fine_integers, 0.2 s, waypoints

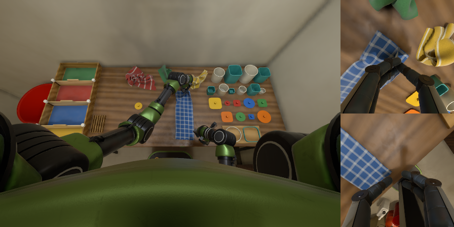R 248 -182 86, 0 0 -100, -66 -75 0, 18, tips 0 -19 146, 12 17 147, -12 17 146. L 592 -114 65, 7 -10 -99, 62 -78 12, 0, tips 0 6 146, 12 -1 147, -12 -3 148. Base. Head 0 69. Camera 88 -1 905, 36 0 -93, 0 -100 0
24777,-18211,8650,-29403,11012,19,1847,0,-1861,14559,1151,1699,14655,-1151,1693,14633,59235,-11376,6486,28548,9902,463,0,0,642,14606,1151,-64,14685,-1152,-280,14770,0,0,0,1,12004

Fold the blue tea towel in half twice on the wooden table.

24784,-18181,8589,-29455,10870,-15,1887,0,-1874,14551,1151,1727,14627,-1152,1729,14625,59629,-12114,5695,28528,9882,421,0,0,-78,14301,1151,446,14463,-1152,360,14445,-61,-23,0,2,11989
